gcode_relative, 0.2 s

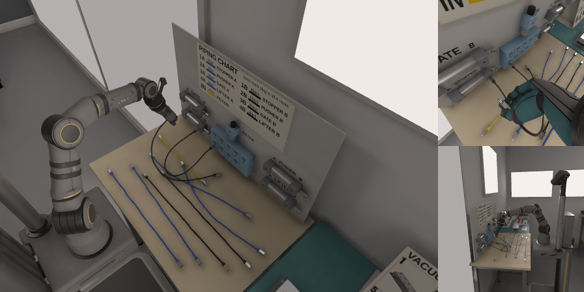R 537 193 209, 24 56 -80, 22 -83 -51, 8, tips 12 30 104, 18 51 105, 3 51 105. Base. Camera 106 -616 1058, 43 49 -75, 76 -65 1

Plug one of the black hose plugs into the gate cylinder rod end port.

G91 G1 X22.7 Y-11.1 Z-3.6 A3.4 B-0.2 C-4.5 S0.0
